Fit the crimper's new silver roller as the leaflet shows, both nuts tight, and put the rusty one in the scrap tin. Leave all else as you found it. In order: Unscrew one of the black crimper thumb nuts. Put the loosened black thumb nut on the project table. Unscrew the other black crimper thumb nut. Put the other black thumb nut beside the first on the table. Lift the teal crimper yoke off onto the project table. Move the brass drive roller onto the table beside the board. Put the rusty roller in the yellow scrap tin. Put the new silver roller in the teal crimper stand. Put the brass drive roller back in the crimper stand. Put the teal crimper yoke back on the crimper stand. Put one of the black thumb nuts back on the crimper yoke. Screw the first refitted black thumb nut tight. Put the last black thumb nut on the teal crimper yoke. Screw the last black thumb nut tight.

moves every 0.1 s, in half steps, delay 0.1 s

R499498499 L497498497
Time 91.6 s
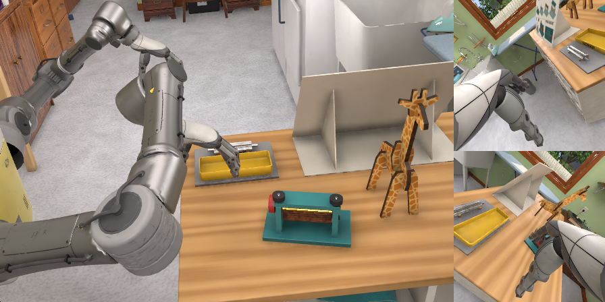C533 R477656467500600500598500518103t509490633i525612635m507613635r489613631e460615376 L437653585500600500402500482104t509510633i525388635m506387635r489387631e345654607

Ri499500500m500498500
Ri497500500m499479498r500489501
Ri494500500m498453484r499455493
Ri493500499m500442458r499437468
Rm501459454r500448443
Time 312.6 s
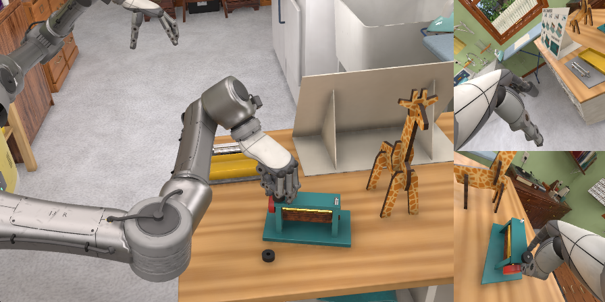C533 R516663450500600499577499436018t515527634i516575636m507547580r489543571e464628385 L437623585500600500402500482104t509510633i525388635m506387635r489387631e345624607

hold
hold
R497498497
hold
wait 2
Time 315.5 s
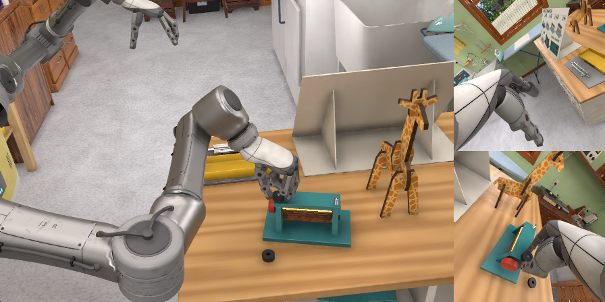C533 R516663450500600499599500488011t515531634i516569635m507548568r489547560e462627370 L437623585500600500402500482104t509510633i525388635m506387635r489387631e345625607

R497498497501420501500t501515496
R497498497503420500500t501515496
R497498497503418500500t501515496
R499498496503420500500t501514496
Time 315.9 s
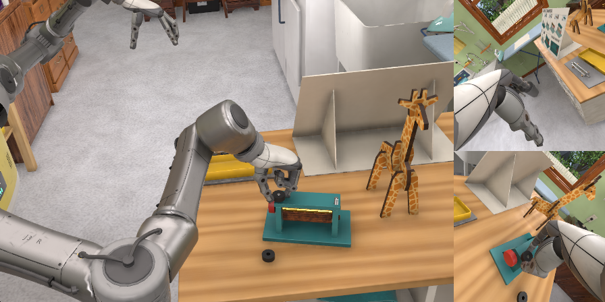C533 R516663450500600498589501545011t515531634i516569635m507548568r489547560e458626358 L437623585500600500402500482104t509510633i525388635m506387635r489387631e345625607

R500498497504426501500t501514496
R500498497504432501500t501514496
R499498496503434500500t501514496
R499498496501434501500t501515496
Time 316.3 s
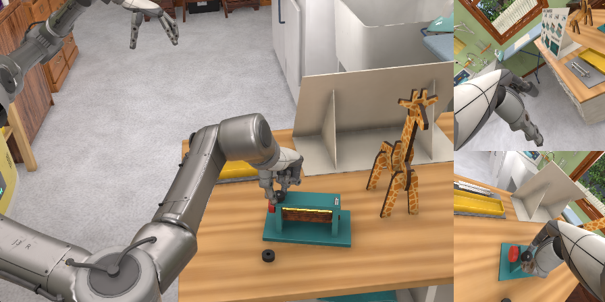C533 R516662450501600499555500584011t515531634i516569635m507548568r489547560e456623354 L437623585500600500402500482104t509510633i525388635m506387635r489387631e345625607

R499498496501436501500t501514496
R499498496501436501500t501514496
R499498499501436501500t501514496
R499498499500434503500t501514496
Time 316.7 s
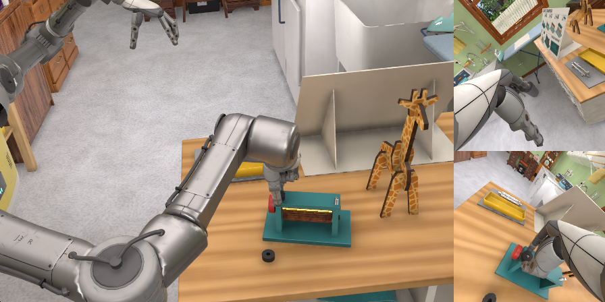C533 R516662450501600500511500599011t515531634i516569635m507548568r489547560e458622359 L437623585500600500402500482104t509510633i525388635m506387635r489387631e345625607

R499498499499432501500t501514496
R497496497500430500500t501514496
R497496497500430500500t501514496
R497498497499434501500t501514496
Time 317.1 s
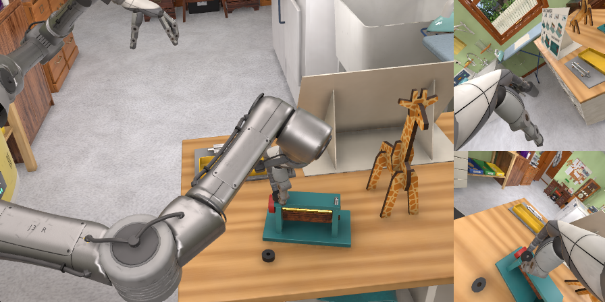C533 R516662451501600501461499592011t515532634i516570635m507548568r489547560e463622372 L437623585500600500402500482104t509510633i525388635m506387635r489387631e345625607

R497498497499436501500t501514496
R499498499499436501500t501514496
R497498497499446501500t501514496
R497496497497470500500t501514496
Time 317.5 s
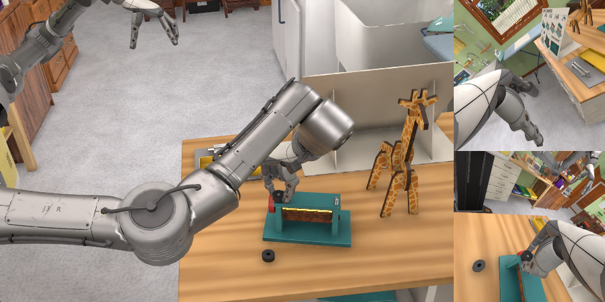C533 R516662451500600502426499567011t515532634i516570635m507548568r489547560e466619388 L437623585500600500402500482104t509510633i525388635m506387635r489387631e345624607

Rt501514496
Rt501514496
R497498497499500501500t501514496
Rt501514496
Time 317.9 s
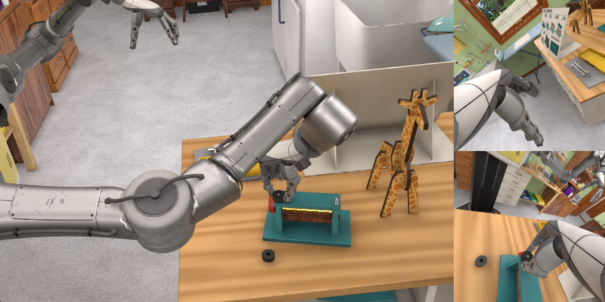C533 R516662451500600501423499564011t515532634i516570635m507548568r489547560e466618390 L437623585500600500402500482104t509510633i525388635m506387635r489387631e345624607

Rt501514496
Rt501514496
Rt501514496
R497496497t501514496
Rt501514496
Rt501514496
R497494497t501514496
Rt501514496
R497498497t501514496
Rt501514496
Rt501514496
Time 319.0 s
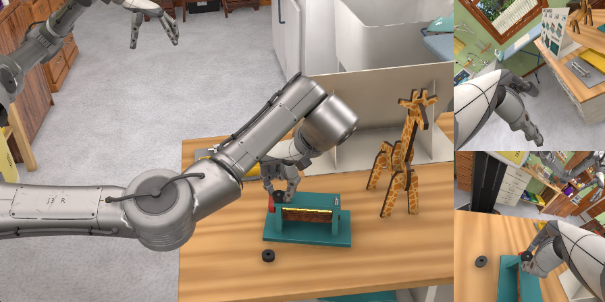C533 R516662451499600501423499564011t515531634i516570636m507548568r489547560e466618390 L437623585500600500402500482104t509510633i525388635m506387635r489387631e345625607

Rt501514496
Rt501514496
Rt501514496
Rt501514496
Rt501514496
Rt501514496
Rt501514496
Rt501514496
Rt501514496
Rt501514496
Rt501514496
Rt501514496
Rt501514496
Rt501514496
Rt501514496
Rt501514496
Rt501514496
R497498497t501512497i502486497
Rt500505499i501494499
Rt500499500i500500499
Ri500500499
Ri500501500
Rt500499500
Rt500498500i500502500
Rt499497500i500503500
Ri500502500
Rm500499505r500498504
Rm500498508r500497507
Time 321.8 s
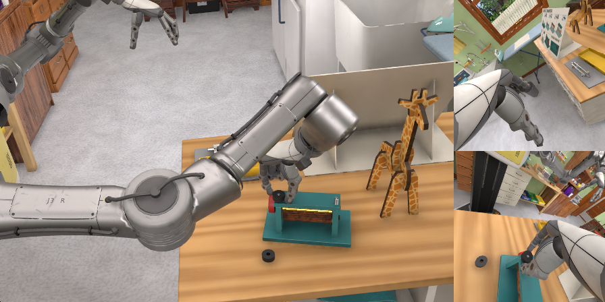C533 R516662451499600500423499564018t515527634i516574636m507548569r489546561e466618390 L437623585500600500402500482104t509510633i525388635m506387635r489387631e345625607

Rm499499509r500497507
Rr500499506
Rm499501504r500500504
hold
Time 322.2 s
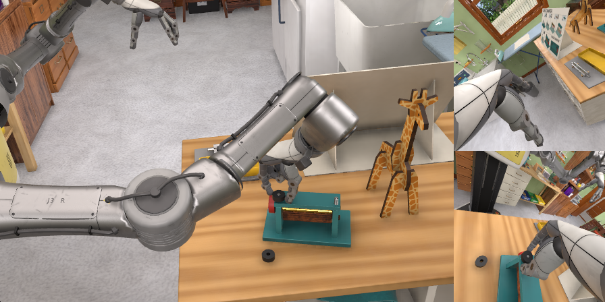C533 R516662451499600500423499564017t515527634i516575636m507547578r489543570e466618390 L437623585500600500402500482104t509510633i525388635m506387635r489387631e345625607

R497498497500502500500m500500502
R497498497500520500500m500500502
R497498497500544500500
R497498494501558499500
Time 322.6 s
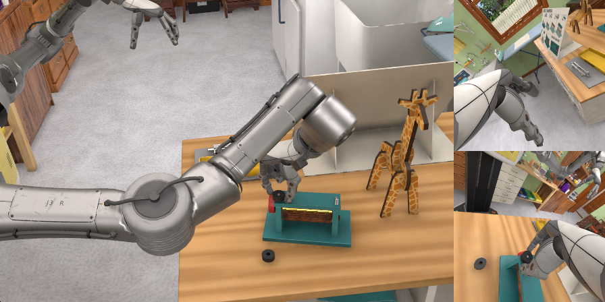C533 R516662451500600500433500575017t515527634i516575636m507547580r489543571e465620385 L437623586500600500402500482104t509510633i525388635m506387635r489387631e345625607

R497498494501562499500
R497498497503564500500
R497498497503564500500
R497500497501564499500
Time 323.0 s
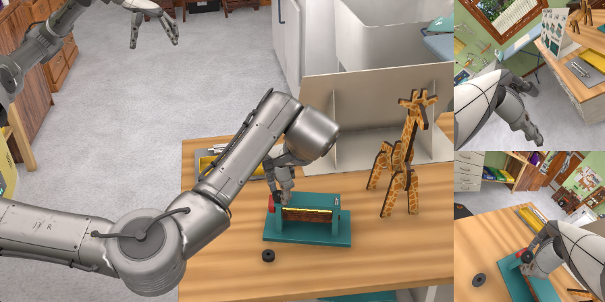C533 R516662450500600500473500596017t515527634i516575636m506547580r489543571e462624369 L437623585500600500402500482104t509510633i525388635m506387635r489387631e345625607

R497500497501564499500
R499498499503564500500
R499498499503564500500
R499498499501564499500
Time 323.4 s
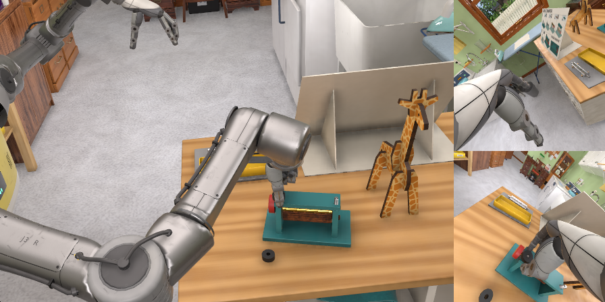C533 R516662450500600500519500598017t515527634i516575636m506547580r489543571e458625359 L437623585500600500402500482104t509510633i525388635m506387635r489387631e345625607

R497498497501564499500
R496500499501564499500
R499498499501562499500
R499500499500562500500
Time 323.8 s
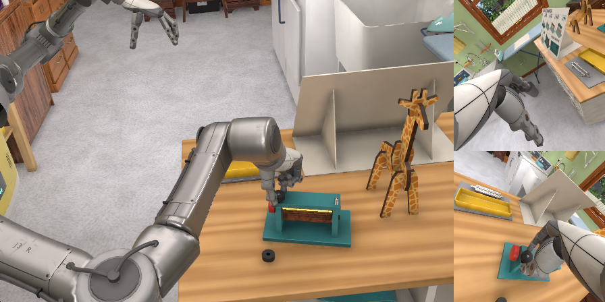C533 R516662450500600500562500579017t515527634i516575636m506547580r489543571e456626355 L437623585500600500402500482104t509510633i525388635m506387635r489387631e345625607

R497500500499564499500
R497500500499564499500
R499498499499562499500
R499498499500562500500
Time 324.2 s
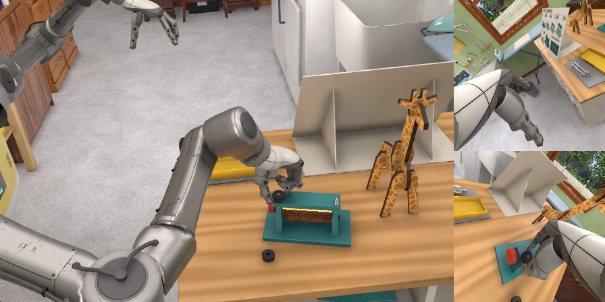C533 R516662450500600500590500543017t515527634i516575636m506547580r489543571e457629359 L437623585500600500402500482104t509510633i525388635m506387635r489387631e345625607

R499500499499564499500
R499500499499564499500
R499500499497564500500
R499498499499564501500
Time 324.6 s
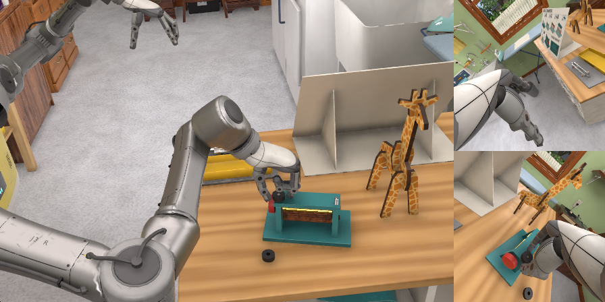C533 R516662450500600501600500498017t515527634i516575636m506547580r489543571e460631368 L437623585500600500402500482104t509510633i525388635m506387635r489387631e345624607

R499498499500498500500
hold
R497498492
hold
